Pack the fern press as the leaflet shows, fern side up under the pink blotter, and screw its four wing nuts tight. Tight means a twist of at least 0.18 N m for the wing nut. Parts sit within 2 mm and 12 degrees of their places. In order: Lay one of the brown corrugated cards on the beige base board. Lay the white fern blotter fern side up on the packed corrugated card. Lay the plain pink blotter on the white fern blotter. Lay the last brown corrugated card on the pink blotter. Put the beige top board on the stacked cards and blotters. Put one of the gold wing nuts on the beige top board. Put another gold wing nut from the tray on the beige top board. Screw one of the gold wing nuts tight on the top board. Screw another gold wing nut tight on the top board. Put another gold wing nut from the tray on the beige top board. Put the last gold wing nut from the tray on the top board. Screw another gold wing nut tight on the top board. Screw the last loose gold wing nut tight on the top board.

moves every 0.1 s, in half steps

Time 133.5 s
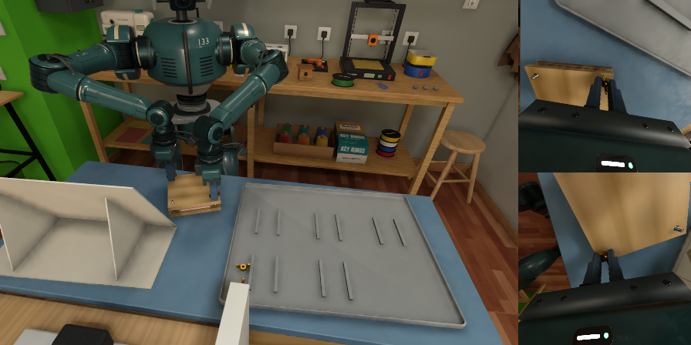C536 R436642441500600500501500400013e365564448 L472641417500600500501500400013e512564476

R500500500501620498500 L500500500500620500500
R500500500501624498500 L500500500500624500500
R500500500500626500500 L500500500500626500500
R500500500500626500500e504498499 L500500500502626501500
R500500500501628498500 L500500500502628501500
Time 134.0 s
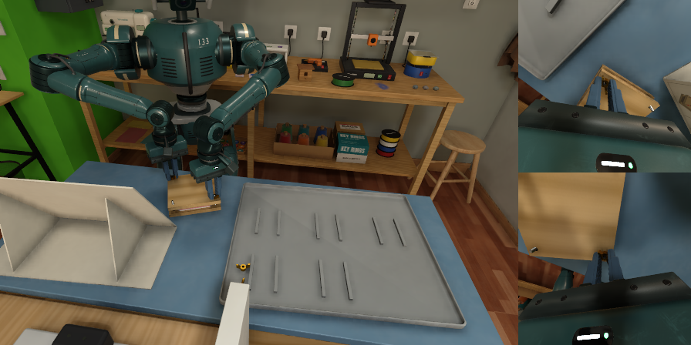C536 R436642441500600500411500455013e365564448 L472641417500600500411500455013e514567476

R500500500499626498500 L500500500500626500500
R500500500499626498500e502494501 L500500500500626500500
R500500500501626498500 L500500500500626500500
R500500500501628498500 L500500500500628500500
R500500500501628498500 L500500500500628500500
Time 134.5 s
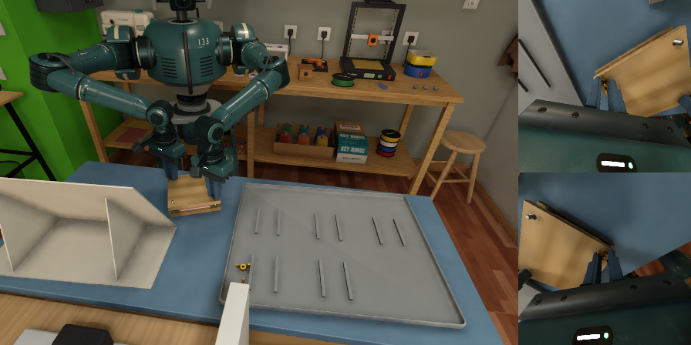C536 R436642441500600500421500561013e365563448 L472641417500600500421500561013e515569476

R500500500501626498500e506494500 L498500499502626501500
R500500500501616498539 L498500499502616501539
hold
R500498500500502500500 L499498502500502500500
R500498500500442500500 L499498502500442500500
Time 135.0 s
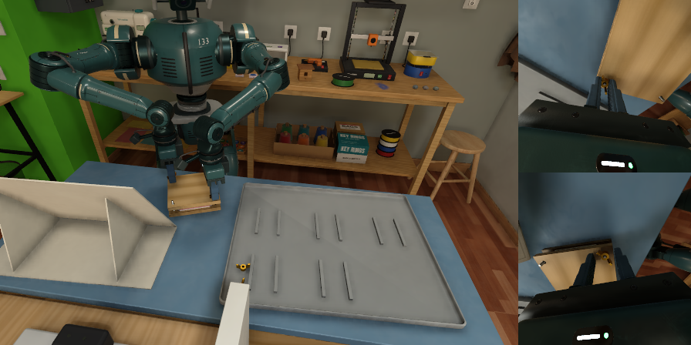C536 R436642441500600500463500593040e365563448 L472641417500600500463500593013e515570476

R500496500501402502500e496502501 L500496500500402500500e498488499
R500498500499384502500 L500496500498384499500
R500498500499380502500 L500498500498378499500
R500500500499378502500 L500500500500378500500
R500502500499378502500e504498499 L501500498500378500500
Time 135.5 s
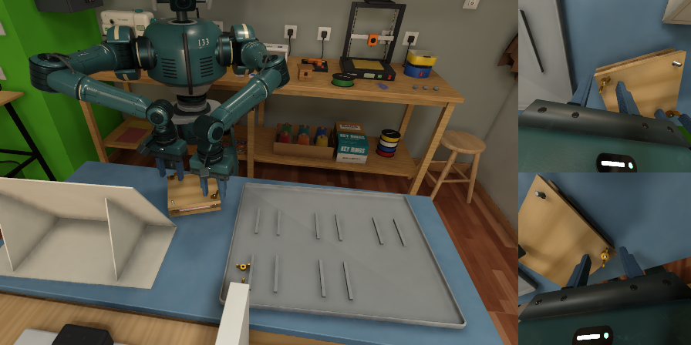C536 R437642441500600500401500516052e365564448 L472640417500600500401500516048e514568476

R500502500499376502500 L500500500500378500500
R500500500499378502500 L500500500498378499500
R500500500499378502500 L502500501498378499500
R500500500499378502500 L500500500498378499500
R500500500499378502500 L500500500500376500500
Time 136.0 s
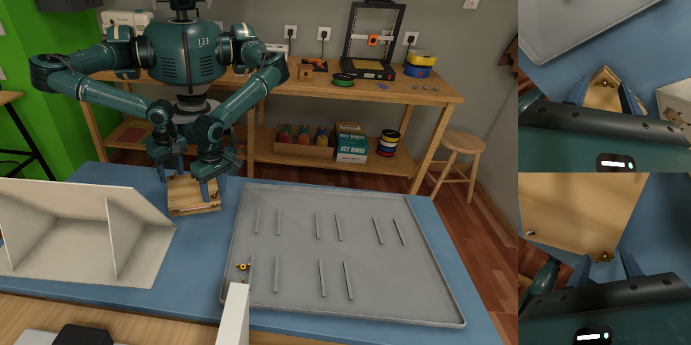C536 R436642441500600500441500419052e365564448 L472640417500600500441500419052e514566476

R500502500499378502500e500498500 L500502500500378500500
R500502500502378501500 L500502500500378500500
R502502501502384501500 L500502500500386500500
R500502500500428500500 L500502500500428500500e496490501
R500500500500470500500 L500500500498470499500
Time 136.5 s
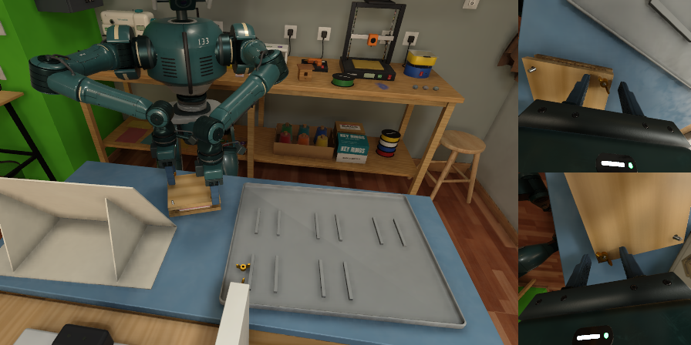C536 R437643441500600500523500403052e365565448 L472641417500600500523500403052e512564476

hold
hold
L500502500500462500500
R500502500 L500502500500428500500
L500500500500442500500
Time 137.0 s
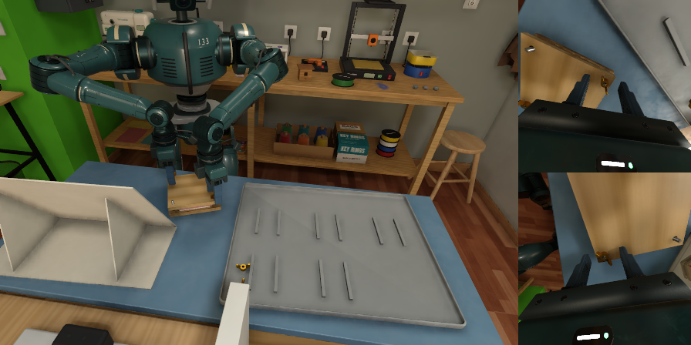C536 R437642441500600500524500403052e364565448 L472641417500600500552500415052e512563476

R500500500500500500460 L500498500500476500460
R500500500500500500460 L500500500500496500460
R500500500500500500461 L500500500500500500462
hold
hold
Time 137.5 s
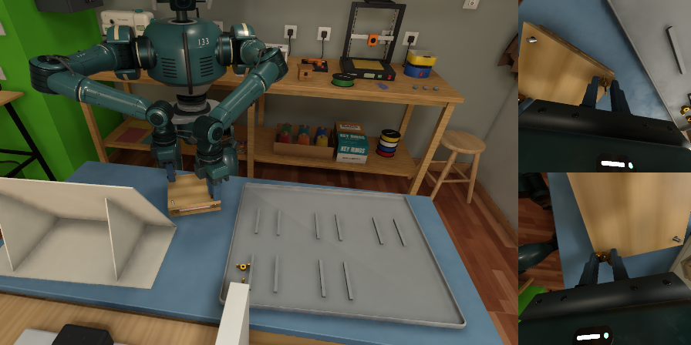C536 R437642441500600501524500403019e364565448 L472641417500600500556500417017e512563476

hold
hold
hold
R500500500498508499500 L500500500500510500500
R500500500500544500500e506490500 L500500500500550500500
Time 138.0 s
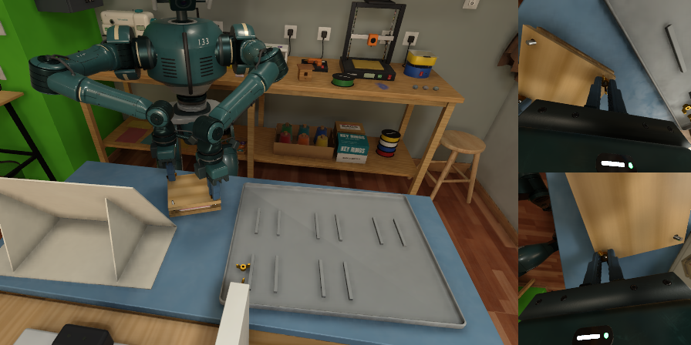C536 R437642441500600500519500402013e364565448 L472641417500600500551500414013e512563476

R500500500500584500500 L500502500502592501500
R500500500500606500500 L500502500502616501500
R500500500501610498500 L500502500500622500500
R500500500501608498500 L500502500500622500500
R500500500501610498500 L500502500500624500500
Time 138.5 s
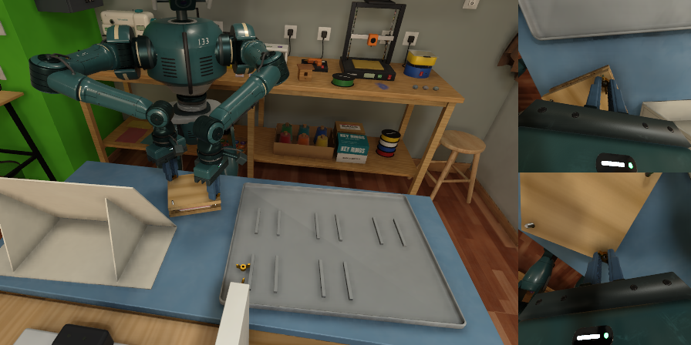C536 R437642441500600500433500426013e365564448 L472641417500600500453500412013e513565476

R500500500500610500500 L500502500502624501500
R500500500500610500500e500496500 L500502500502624501500
R500500500501612498500 L500502500500624500500
R500500500501610498500 L501502498500620500500
R500500500501610498500e502494501 L500502500500622500500
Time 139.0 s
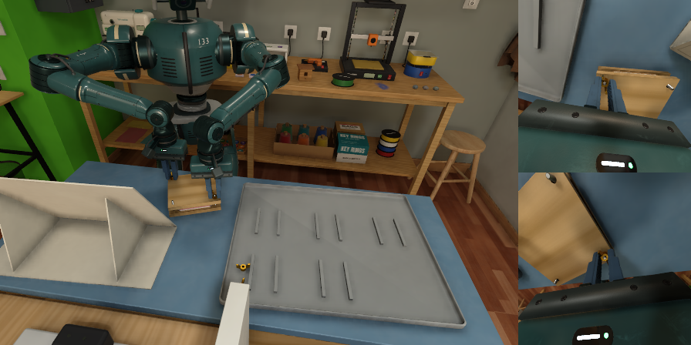C536 R436642441500600500400500505013e365564448 L472641417500600500400500490013e514568476

R500500500501610498500 L498502499502624501500
R500500500501610498500 L498502499502624501500
R502500501501610498500 L498502499500622500500
R502500501500610500500 L498502499499622502500
R502500501500602500539 L498502499502614501539e500502500
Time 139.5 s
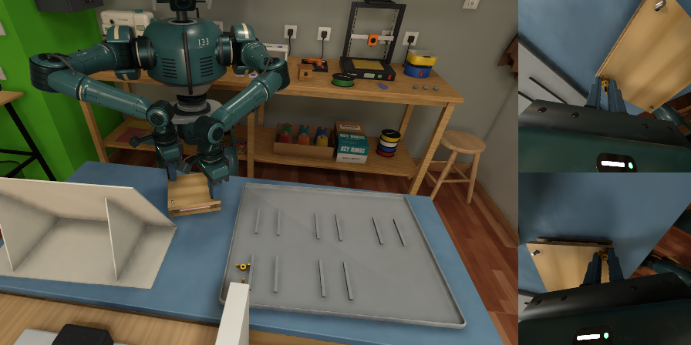C536 R436642441499600500457500590013e365564448 L472641417500600500455500589013e515570477

L498500499
R501498498501500498500 L500498500500502500500
R498498499500442500500 L502496501500442500500
R500496500499402502500 L502496501500404500500
R500498500499384502500e500498500 L498498499498384499500
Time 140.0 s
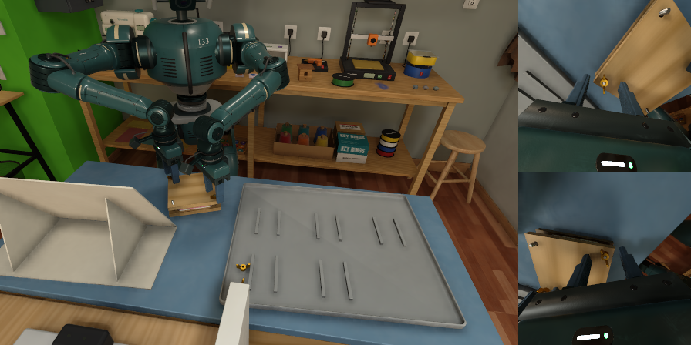C536 R437642441500600500431500572052e365564448 L472641417500600500431500573052e514569476

R500500500499378502500 L500500500498378499500
R500500500499378502500 L500500500498376499500
R500500500499378502500 L500500500499378502500
R500500500500378500500e500498500 L500500500500378500500e496488501
R500500500500376500500 L500500500500378500500
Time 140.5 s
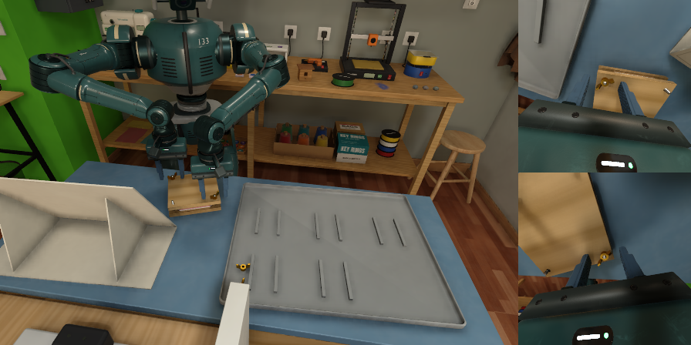C536 R437642441500600500404500472052e365564448 L472641417500600500404500472052e514568476

R500500500499378502500 L498498499498378499500
R500500500499378502500 L500500500498378499500
R500502500499378502500 L502500501500378500500
R500502500499378502500e500498500 L500502500500378500500
R500502500499378502500 L500502500500376500500
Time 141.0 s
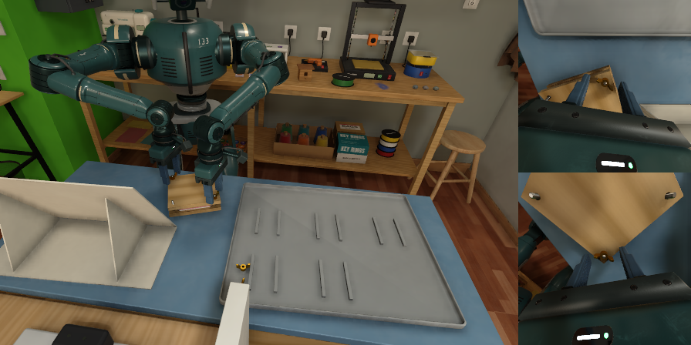C536 R437642441500600500480500402052e365564448 L472641417500600500480500402052e513566476

R500502500499386502500 L500502500500386500500
R500502500500426500500 L500502500500426500500
R500500500502470501500
R500500500
R500500500500500500500 L500500500500500500500
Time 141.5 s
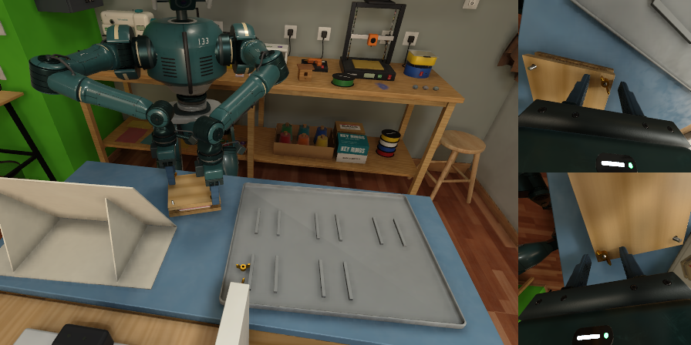C536 R436642441500600500524500403052e365565448 L472641417500600500524500403052e513565476

hold
R500500500
R500500500500500500460 L500500500500500500460
R500500500500500500460 L500498500500500500460
R500500500500500500463 L500498500500500500463
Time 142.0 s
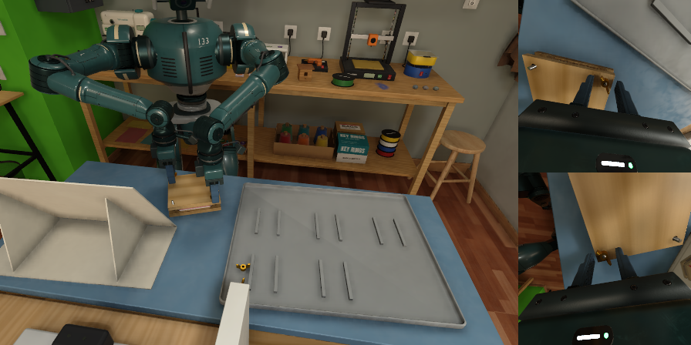C536 R436642441500600500524500403039e364565448 L472641417500600500524500403039e513565476

hold
hold
hold
hold
hold
R500500500500506500500 L500500500500508500500
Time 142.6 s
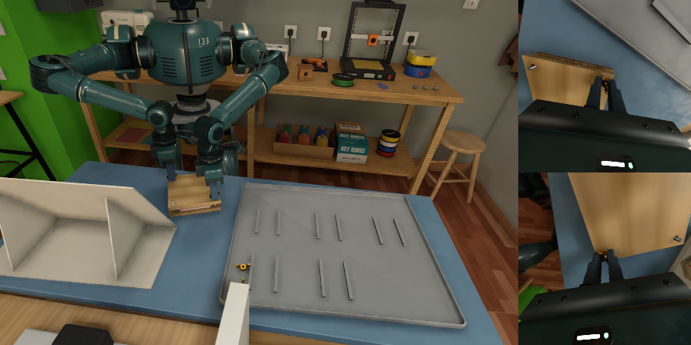C536 R436642441500600500524500403013e364565448 L472641417500600500524500403013e513565476

R500500500500534500500 L500500500500546500500
R500500500500566500500 L500500500500586500500
R500500500500584500500e500496500 L500500500500608500500
R501500498501586498500 L500500500500612500500
R501500498501586498500 L500500500502614501500
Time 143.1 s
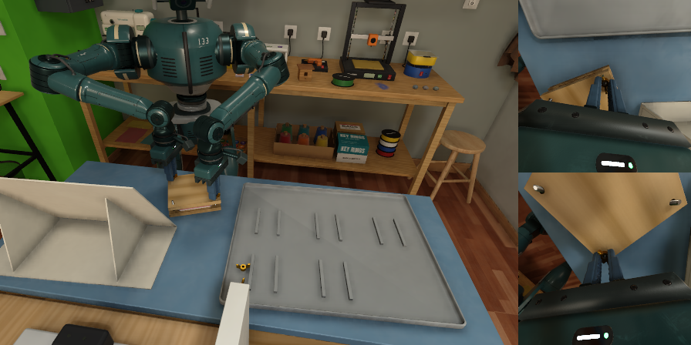C536 R436642441500600500478500402013e365565448 L472641417500600500465500406013e514566476

R501500498499586498500 L500502500502614501500
R500500500498586499500e502492501 L500502500500612500500
R500500500500586500500 L500502500500612500500e503500503
R500500500500586500500 L500502500500612500500
R500500500501584498500 L498502499500612500500
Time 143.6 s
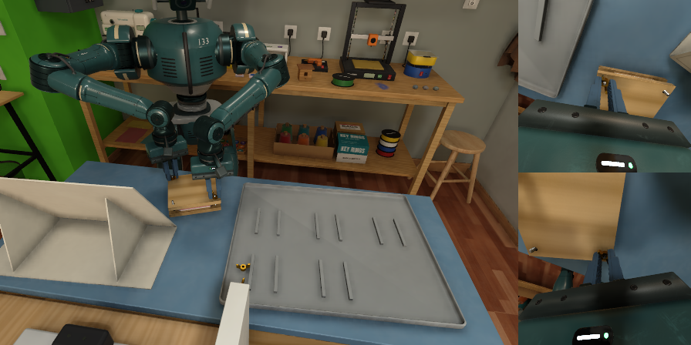C536 R436642441500600500413500451013e365564448 L472641417500600500401500489013e514568476

R500500500501586498500 L498502501500614500500
R500500500501586498500 L498502501502614501500
R500502500500584500500 L498502501502612501500
R500502500500586500500 L498502501502612501500
R500502500500586500500 L498502501502614501500
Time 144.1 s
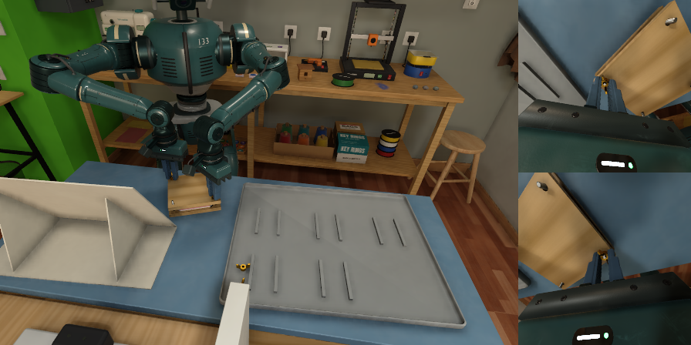C536 R437643441500600500403500526013e365564448 L472641417500600500438500578013e514569476

R500502500501584498500e500498500 L498502501502610501500
R500502500501574498497 L498502501500590500497
R500502500501562498500 L498502501500568500500
R500500500500556500500 L498502501502558501500
R500500500500556500500 L498502501502556501500
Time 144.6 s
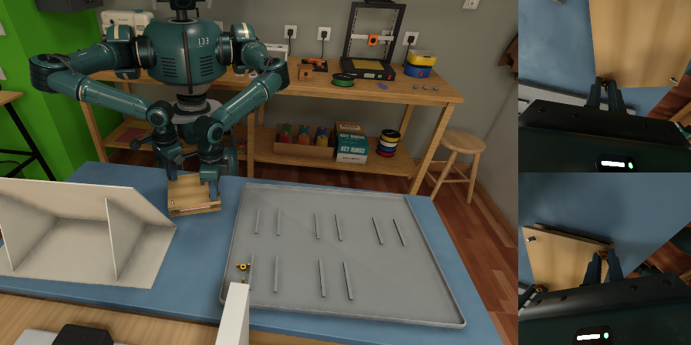C536 R437643441500600500437500577014e365564448 L472641417500600500508500600014e515570476

R501500498500556500500 L499502502502556501500
R501500498501556498500e502494501 L499502502502556501500
R501500498499556498500 L499502502502556501500
R501500498498554499500 L499500502500554500500
R499500496500536500500 L499500502500536500500
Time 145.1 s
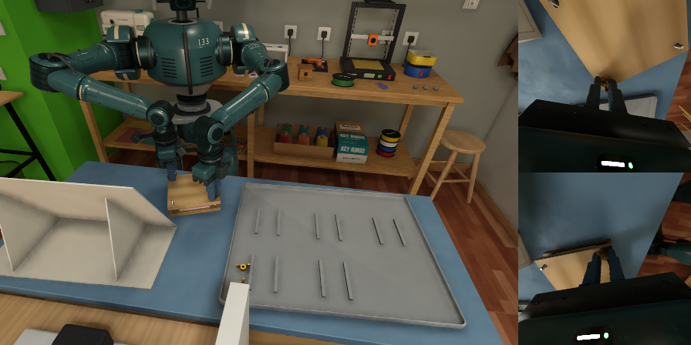C536 R437643441500600500475500597015e365564448 L472641417500600500549500587015e515571477

hold
R499500496498506499504
hold
R501500496498502499500
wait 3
R500500500500500500500 L500500500500500500500
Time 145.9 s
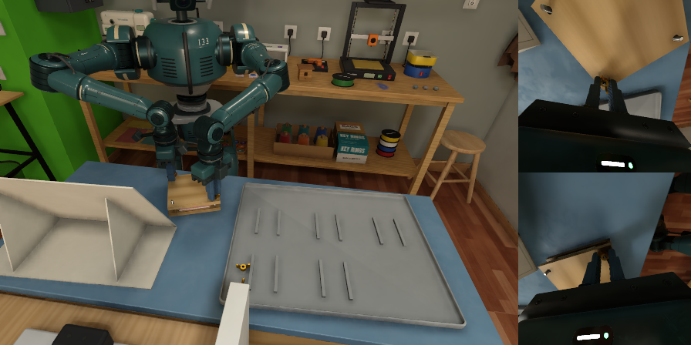C536 R437643441500600500485499599015e365564448 L472641417500600499557500582015e515571477

hold
hold
hold
R500500500500500500500 L500500500500500500500
hold
hold
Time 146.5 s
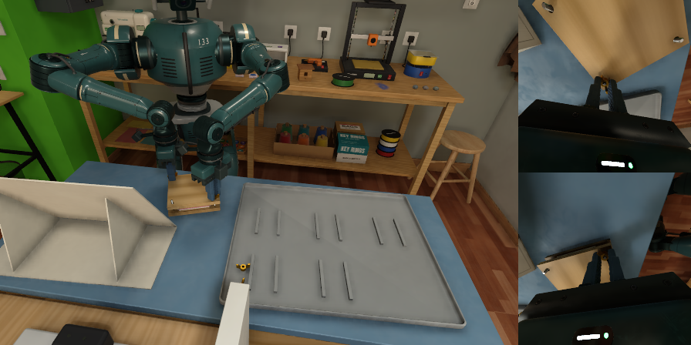C536 R437643442500600501483499599015e365564448 L471641416500600499557501582014e515572477

hold
hold
R500500500500502500520 L500500500500502500520
hold
hold
R500500500
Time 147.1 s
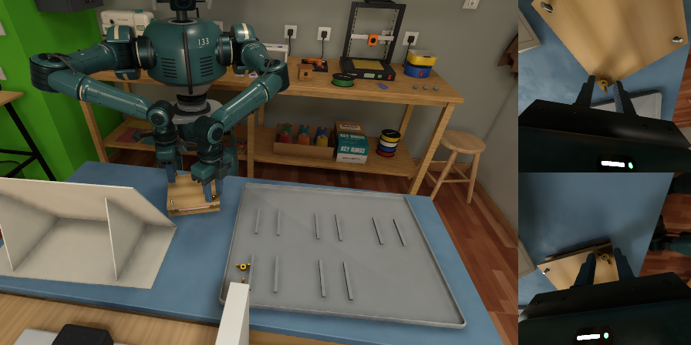C536 R437643441500600501484499599035e365564448 L471641417500600499557501582034e515572477

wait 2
R501496498 L502496501
R499488496498502499500 L501488502500502500500
R500476494498504499500 L501476502
R501460498 L499460502
R501460498498494499494 L503460503498490499494
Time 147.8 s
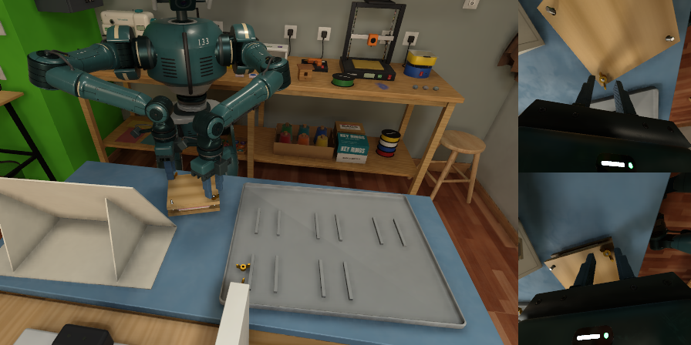C536 R436639441500600500486500599035e364561448 L472638417500600499558501581034e516569477

R497474495492482500500 L508476508492474500500
R494488492483468502490 L512490516485454502494
R491488487475454502500 L519490522477434502500
R491484487471444501500 L524486527472420505500
R489484487470442503500 L523484529469416506500
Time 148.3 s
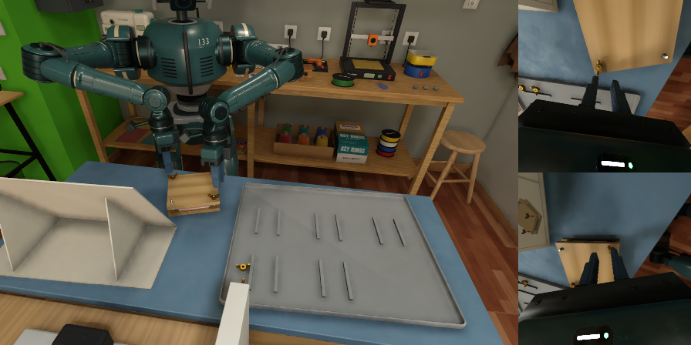C536 R435633438503599484455516588023e361557450 L476631421502599484516516597023e527563482

R489484485469444506500e481478510 L523486529470416513500
R489484485468444510500e487476509 L524486527468416519500
R491482485467444514503 L524484527465418522503
R489482485467446516500 L523484529465418524500
R487484486468448519497 L523484529466422528496
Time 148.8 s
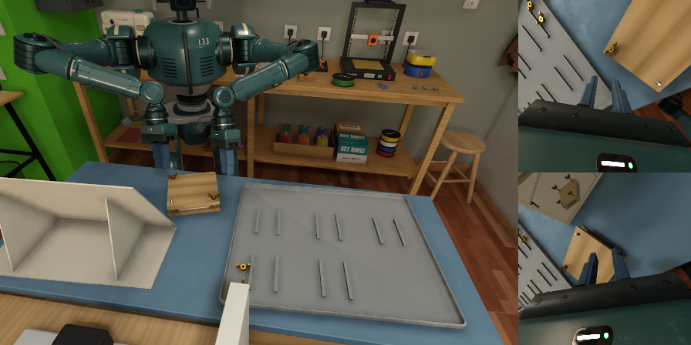C536 R432628434508591459418529548026e357552452 L482627429508591459445538574026e539560490

R489482487465450522500 L523484529464424534500
R489480487465452524500e498476508 L523484529463426540500
R489480485464452526500e500474508 L523484529462428544500
R489480485466454528500e498476508 L527482532462430544500
R487478486466456528500e494480509 L530480537462434542500
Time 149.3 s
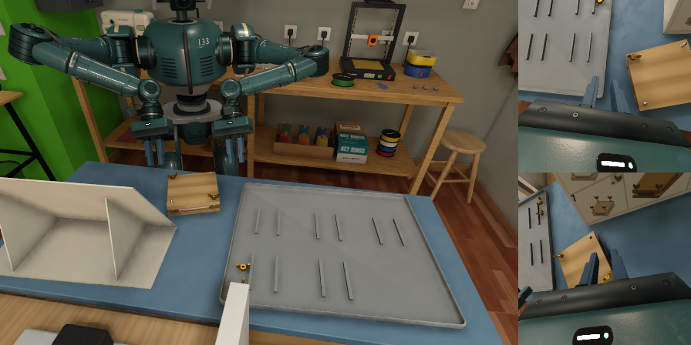C536 R429623430514577438401517499022e355547454 L488623436512577437404524511022e550566499

R485476486469462525500e489480512 L531480541467444539500
R485478488477474519500e483490510 L529480541474458530500
R490486491486484513500e484502506 L523486531483474518500
R495494495
L501500502499498502500
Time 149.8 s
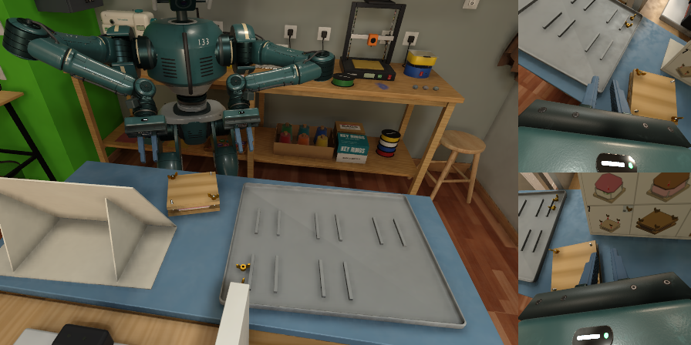C536 R427619428518567428403500476022e352545456 L495619444518567428403500476022e556571507

hold
hold
B500501498
R500500500498500499500 B500503491
B500506480
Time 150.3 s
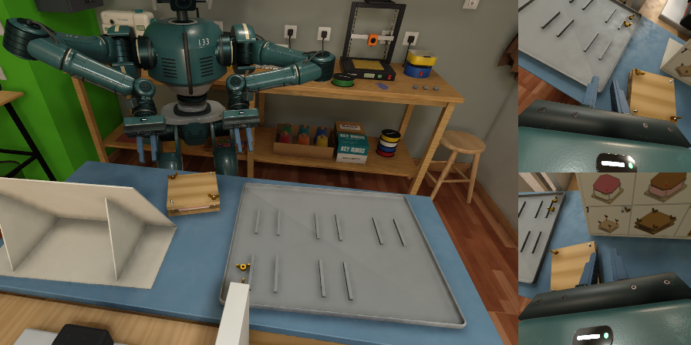C536 R425619428517567427402500478022e352545457 L493619444516567428402500478022e556571506

R500500500500500500500 B500509469
B500512459
R500500500 B499515451
B499518442
B500520435
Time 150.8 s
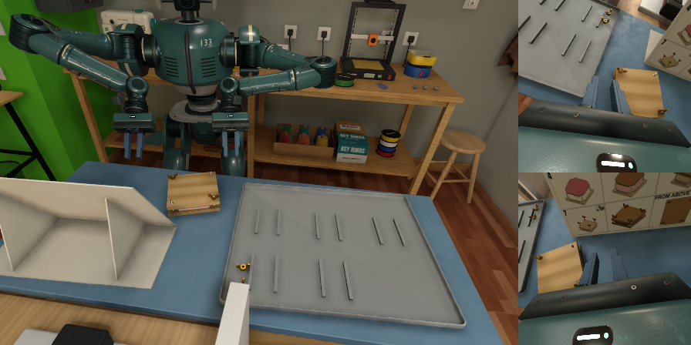C536 R412619433504567426400500495022e345545472 L482619437504567426400500495022e554571489

B501522428
B501523422
B500524419
B500524418
B500525417
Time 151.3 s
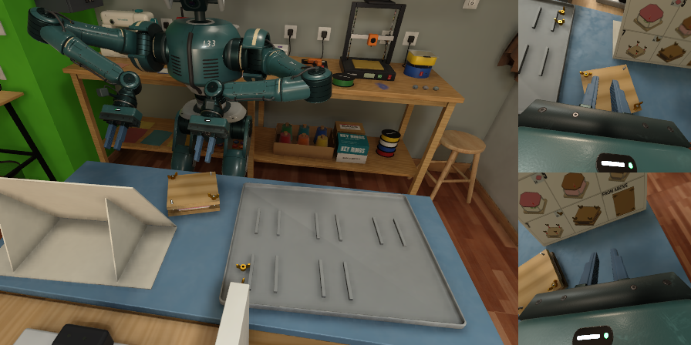C536 R392619445483567428403500523022e339545501 L460619429483567428403500523022e544571460

B501525415
B501525419
B501523423
B500522426
B500520431
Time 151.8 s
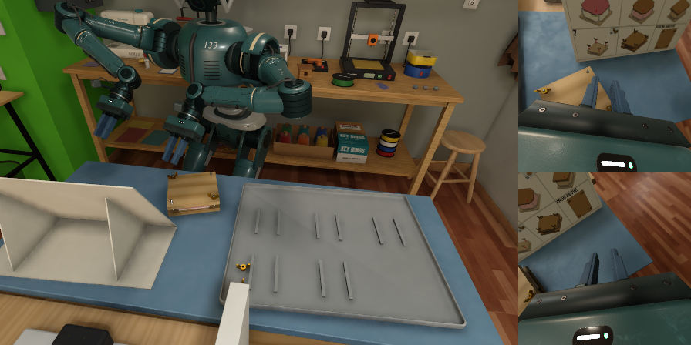C536 R376619463463567435413500550022e341545532 L437619428463567436413500550022e526571433

B500518439
B500516448
B500513456
B499510466
B499507477
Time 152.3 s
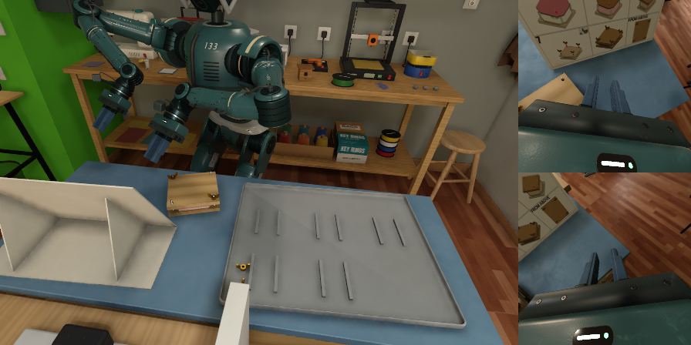C536 R370619475453567442422500563022e347545550 L424619431453567442422500563022e512571420

B500504487
hold
hold
hold
hold
